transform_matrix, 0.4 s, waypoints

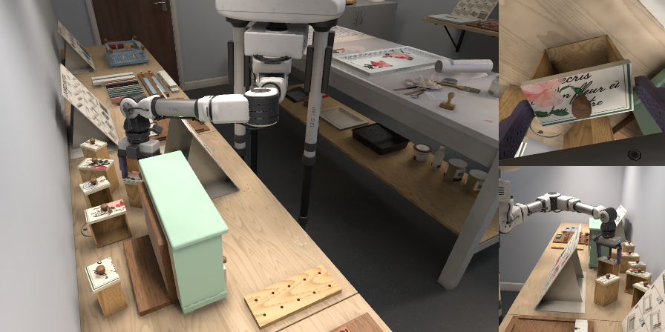R 649 -322 109, 17 0 -99, 0 100 0, 107. Base. Camera 1406 208 718, -81 -20 -55, -24 97 0
matrix: -0.985 -0.004 0.170 0.649 -0.005 1.000 -0.002 -0.322 -0.170 -0.002 -0.985 0.109; gripper: 0.107
base: 0.000 0.000 0.000

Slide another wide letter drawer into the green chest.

matrix: -0.985 -0.004 0.170 0.650 -0.005 1.000 -0.002 -0.323 -0.170 -0.003 -0.985 0.096
